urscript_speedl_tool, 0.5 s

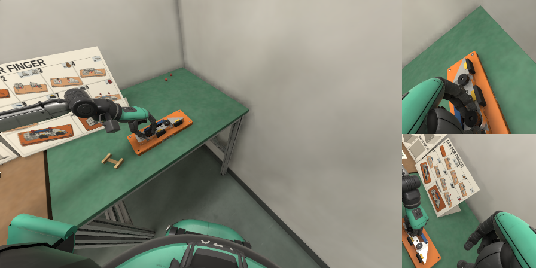R -43 25 383, 0 100 0, -91 0 42, 8, tips 15 31 125, 15 63 125, 6 43 74, -10 40 66, -21 39 59. L -218 400 330, -1 100 -1, -69 -1 -73, 20, tips 15 -31 124, 24 -67 125, 6 -65 125, -10 -42 59, -22 -41 53. Base. Camera 452, -2 78 62, 100 2 0

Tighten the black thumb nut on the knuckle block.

speedl(in_tool([0.000, 0.000, 0.000, 0.00, 0.00, 0.00]), a=5) # right
rq_move(236) # right
set_thumb([0.000, 0.000, 0.000]) # right
set_index([0.000, 0.000, 0.000]) # right
set_middle([0.000, 0.000, 0.000]) # right
set_ring([0.000, 0.000, 0.000]) # right
set_little([0.000, 0.000, 0.000]) # right
speedl(in_tool([-0.001, -0.002, -0.001, 0.00, -0.01, 1.74]), a=5) # left
rq_move(241) # left
set_thumb([0.000, 0.000, 0.000]) # left
set_index([0.000, 0.000, 0.000]) # left
set_middle([0.000, 0.000, 0.000]) # left
set_ring([0.000, -0.002, -0.004]) # left
set_little([0.000, -0.001, -0.003]) # left
set_base([0.000, 0.000, 0.000])
